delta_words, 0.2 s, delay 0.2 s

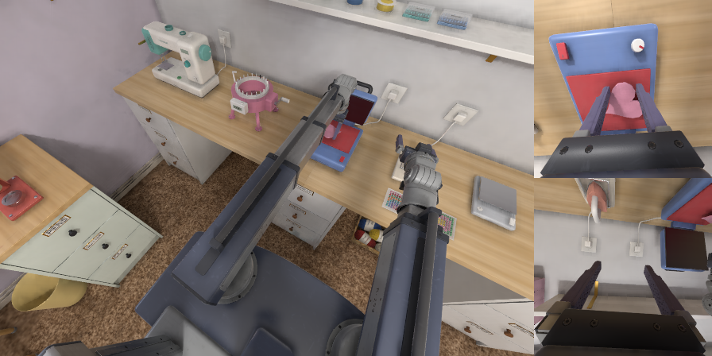R 486 538 475, 43 36 83, -89 0 46, 80. L 270 693 665, 0 100 0, -85 0 52, 48. Camera 780, 0 85 53, 100 0 0

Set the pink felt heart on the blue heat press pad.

R left 1 up 1 near 1 tipaway 0 L right 25 away 4 cw 1 close 2
